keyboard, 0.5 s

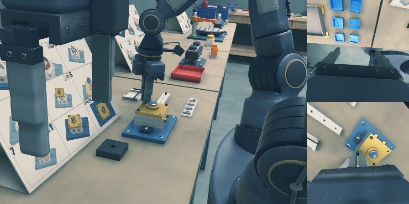R 1 326 860, -3 100 2, 42 3 -91, 7. L -65 119 268, 0 100 0, 28 0 96, 110. Base. Camera 402, 2 36 93, 100 -7 0

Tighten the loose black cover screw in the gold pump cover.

R> e13 z15
